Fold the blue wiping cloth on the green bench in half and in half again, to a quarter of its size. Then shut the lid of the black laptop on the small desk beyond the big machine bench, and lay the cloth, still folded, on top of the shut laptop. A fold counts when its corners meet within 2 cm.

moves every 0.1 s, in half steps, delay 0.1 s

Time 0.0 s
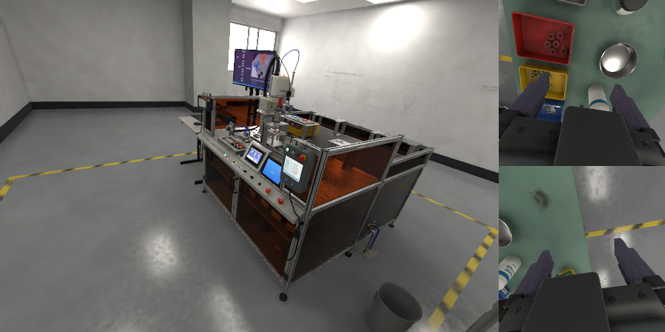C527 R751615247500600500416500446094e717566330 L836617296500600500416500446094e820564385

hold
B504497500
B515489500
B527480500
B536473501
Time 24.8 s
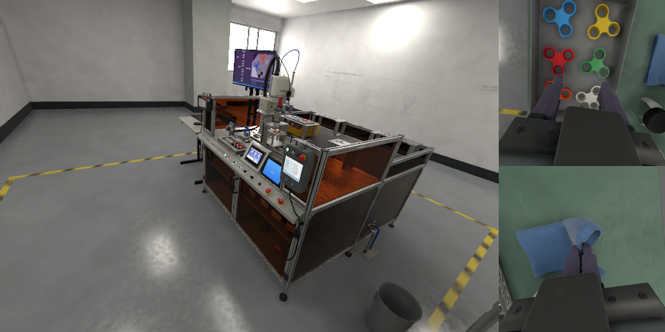C527 R832644214519593467414499449007e748606281 L886642264514596476414500450056e833615351

R560540535
R549554532
R541560528
R531558521
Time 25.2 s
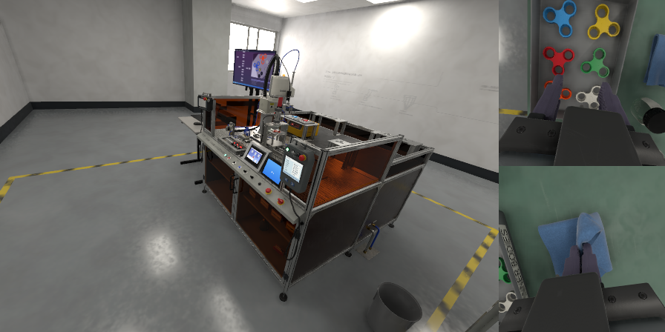C527 R846655222519593467414499449007e756602283 L886642264514596476414500450056e833615351

R523552514
R511532506
hold
hold
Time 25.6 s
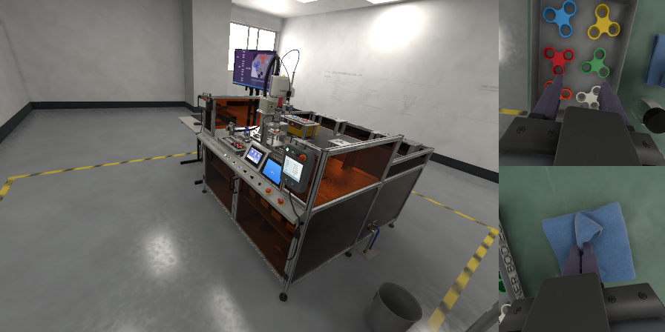C527 R849663224519593467414499449007e759600285 L886642264514596476414500450056e833615351

R500500500500500500515
hold
hold
hold
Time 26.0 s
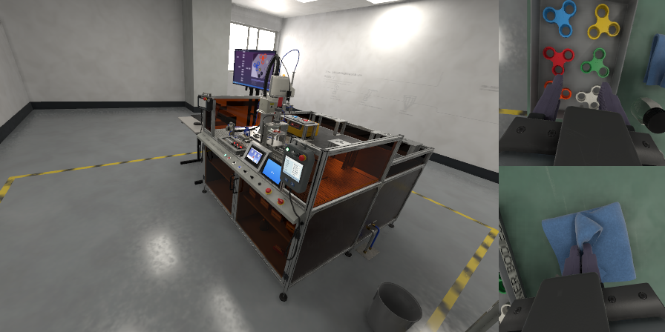C527 R849663224519593467414500449007e759600285 L886642264514596476414500450056e833615351

hold
hold
R500500500500500500522
R504500502
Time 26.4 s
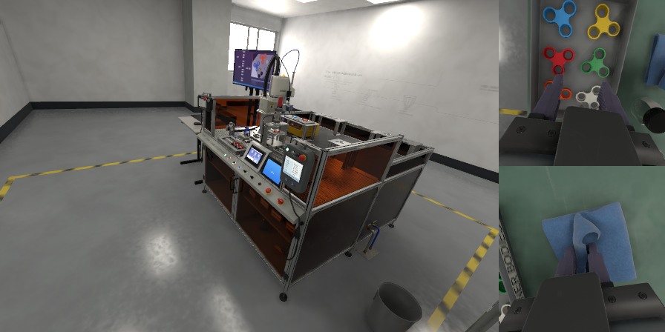C527 R849663224519593467414499449029e759600285 L886642264514596476414500450056e833615351

R511498506500500500512
R522492513
R530486516
R537478521
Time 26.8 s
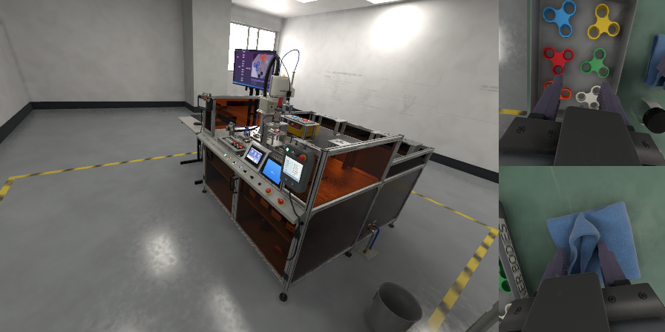C527 R852661226519593467414499449048e763598285 L886642264514596476414500450056e833615351

R537472521
R531456518
R518440511500500500495
R490428501
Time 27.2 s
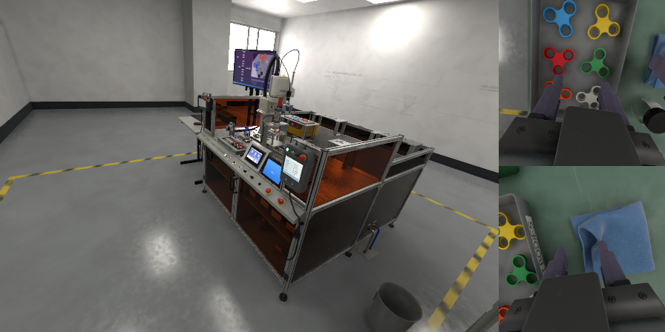C527 R860651230519593467414500449048e767594285 L886642264514596476414500450056e833615351

R462426490500498500488
R446430483498492501500
R442438476495484504491
R443452470493476504500 L500500500
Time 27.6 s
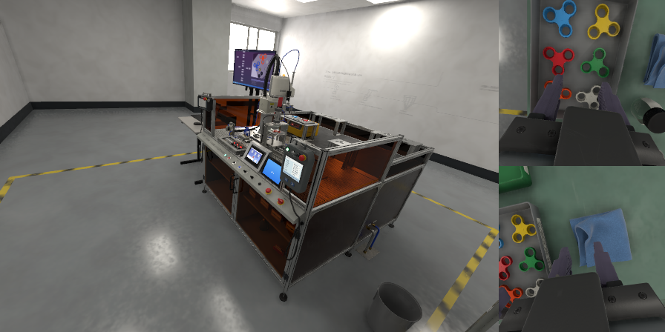C527 R851637228520592467417499445029e757600282 L886642264514596476414500450056e833615351

R444466466491470505492
R442480463491466505500
R440490462491466505493 L495502497
R441498459491466505500 L473504481
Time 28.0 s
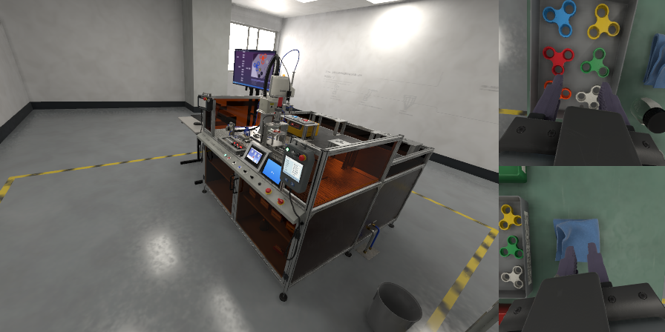C527 R839630221525591466432492427014e747606281 L886642264514596476414500450056e832615351

R443504459490466504495 L447508464
R445508458490466504500 L435508456
R447510461490468506494 L434508457
R453510464490468506500 L435508456500498500500
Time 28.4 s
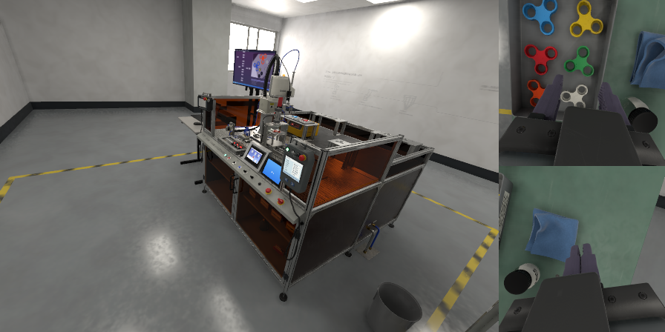C527 R826631212531589467453484413000e741611284 L875644256514596476414500450056e832614349

R456512464490466504500 L438508456
R457512469490466504500 L443510459
R461508473490468504500 L449510465
R465506478491468505500 L455508470
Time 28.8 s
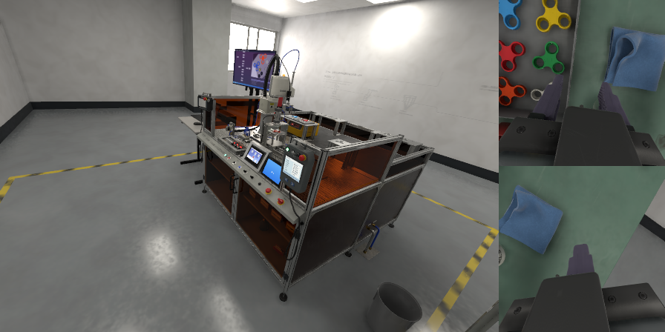C527 R816634204536588469477476406000e741612287 L861646247515596477414501449056e831612345

R468504478491466505500 L462506475
R470502481490466504500 L477504486
R471500482490468504500
R473500484491468505500
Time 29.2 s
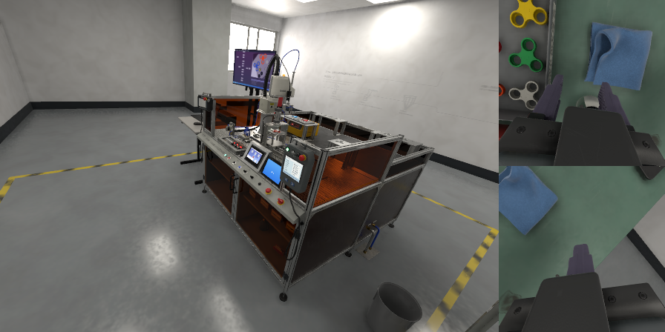C527 R808634200542587473506467406000e743611288 L855647243515596476414500449056e830611343

R476498484491466505500
R477498486491466505500
R478498487491466505500
R480498489490468504500 L500500500
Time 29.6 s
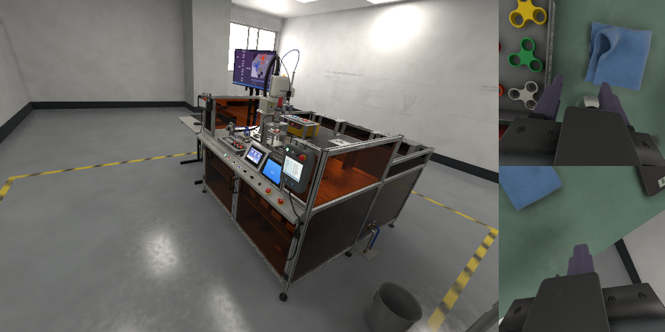C527 R804634197545587477528463412000e748609286 L855647243514596476414500449056e830612343

R482498489490470504500
R489498494494480502500
R496498498
hold
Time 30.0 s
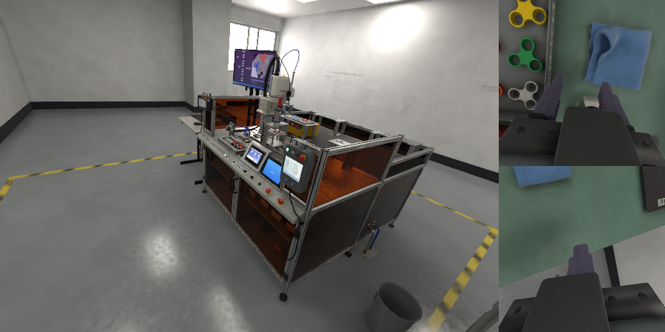C527 R801634195547586481544458421000e750606285 L855647243514596476414500449056e830611343

hold
L495518473491500505500
L488536447482498510503
L486548441479498513500
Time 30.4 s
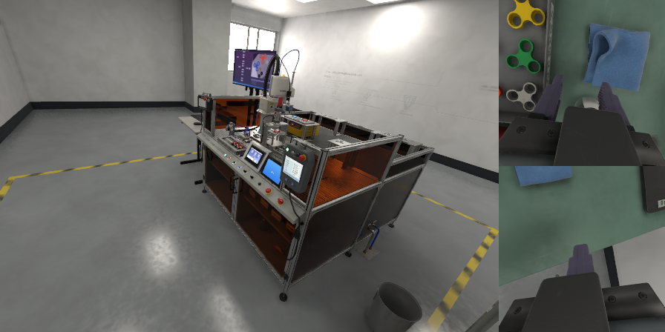C527 R801634195547586481544458420000e750607285 L854650239512595472414496449056e827611341

L488552450478500511500
L495552470482500507500
L501550489493498504503
L502542499498500501495
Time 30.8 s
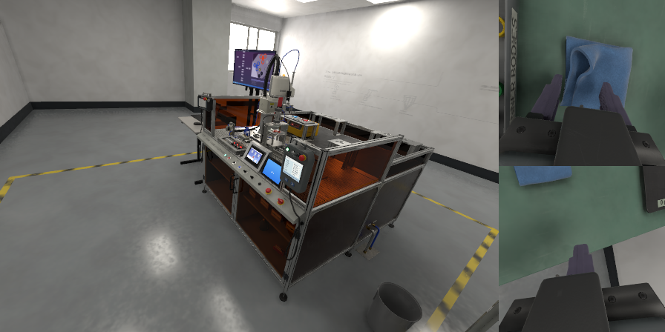C527 R801634195547586481544458420000e750607285 L852662230505592460416483449059e824610338

L500530500499500498484
L494518500
L489508496500500500472
L489506494
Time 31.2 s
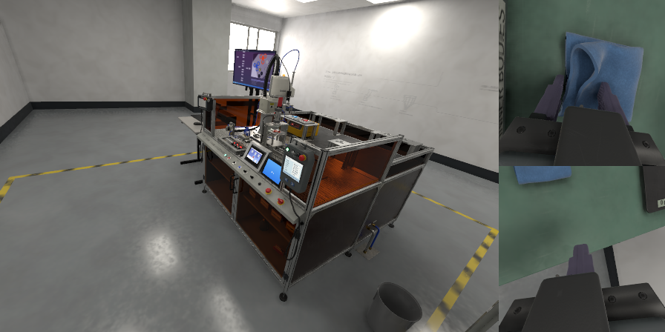C527 R801634195547586481544458420000e750606285 L851666229506591459415483450039e823610338

L490508495500500500490
L489508496500500500490
L487510498503500500490
L483510496503500500490
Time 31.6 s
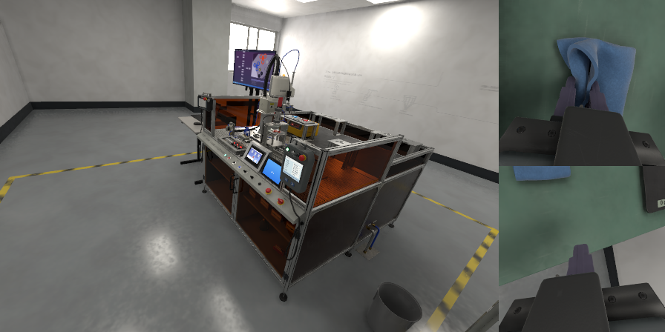C527 R801634195547586481544458420000e750606285 L849666228505591459415482450017e823609337

L485512497502500499492
L489512499502500499492
L491514502503500500493
L494514502501500502494
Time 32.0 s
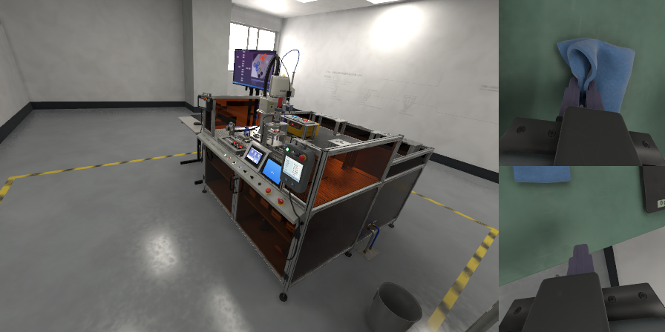C527 R801634195547586481544458420000e750606285 L848666227506591459415483449013e823609337

L495514504501500502494
hold
hold
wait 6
L484476500
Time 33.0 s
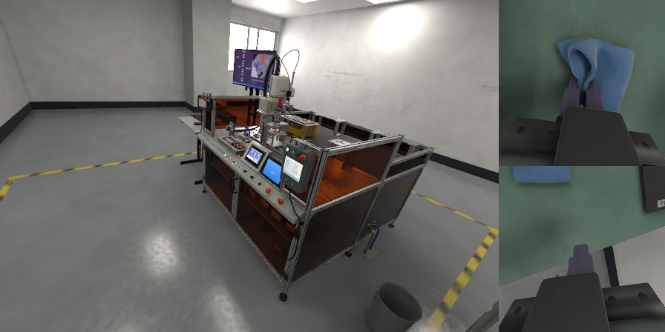C527 R801634195547586481544458420000e750606285 L848665227505591459416482449012e823609337

L478438496
L486416493503500497500
L506412498505500493500
L528418508506500489500
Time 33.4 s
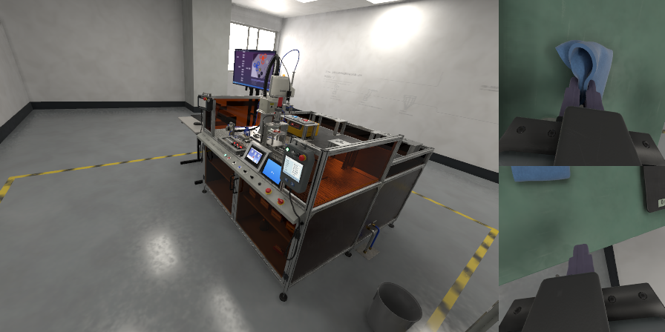C527 R801634195547586481544458420000e750606285 L845650226508592461415485449012e823608336

L543424516508500488500
L555434524508500488500
L563438527508500488500
L569444530506500489500
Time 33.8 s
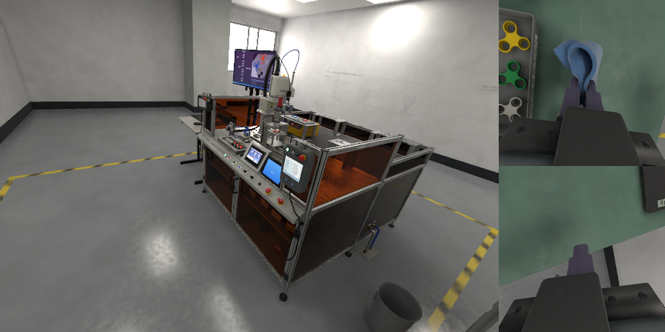C527 R801634195547586481544458420000e750606285 L857635231516593466414496449012e831607335

L572448531503500492500
L572454531500498494500
L573458529499498496500
L575462528496498495500
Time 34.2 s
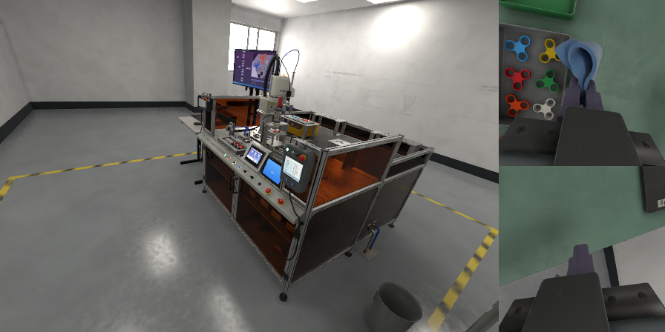C527 R801634195547586481544458420000e750606285 L873624237520592466415499448012e836606337

L577466528496498495500
L573468529497498497500
L568472526497498497500
L562476523497498497500
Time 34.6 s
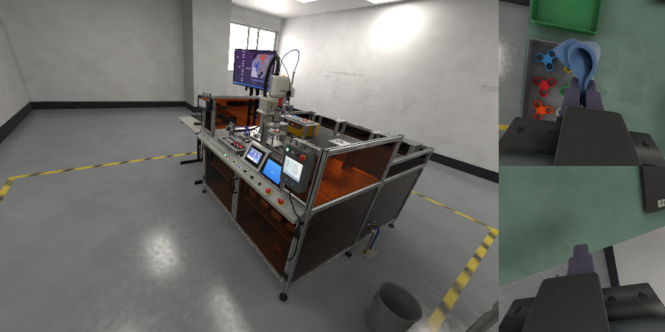C527 R801634195547586481544458420000e750606285 L889617243522591464415500447012e840605337

L555480521497498497500
L535488512
L511496504500498497500
hold
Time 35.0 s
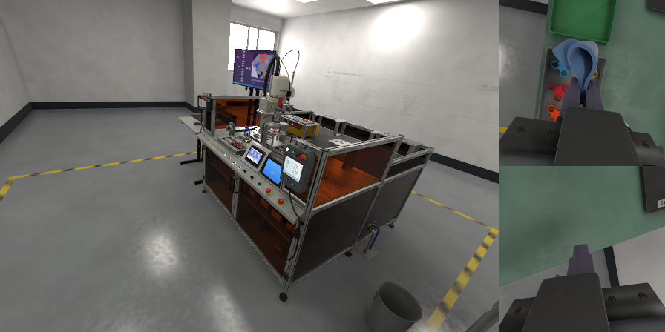C527 R801634195547586481544458420000e750606285 L896614246524590463416500446012e842604337

hold
hold
hold
hold
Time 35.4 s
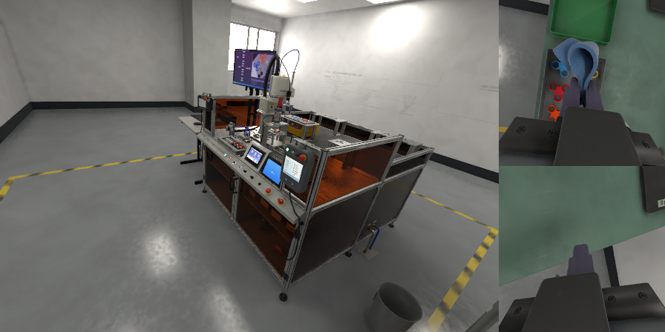C527 R801634195547586481544458420000e750606285 L896614246524590463416500446012e843604337

hold
hold
hold
hold
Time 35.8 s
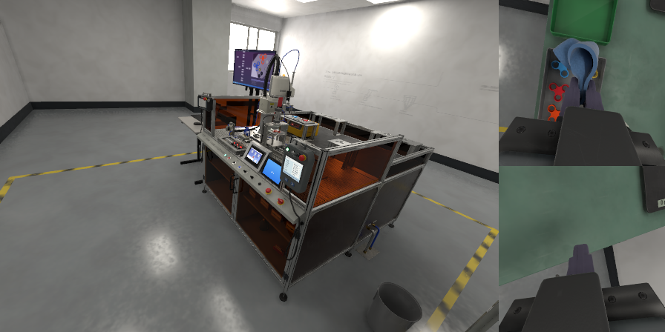C527 R801634195547586481544458420000e750606285 L896614246524590463416500446012e842604337

hold
hold
hold
hold
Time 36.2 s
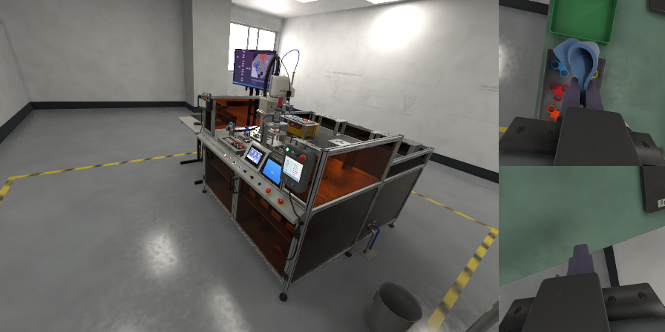C527 R801634195547586481544458420000e750606285 L896614246524590463416500446012e842604337

hold
hold
hold
hold
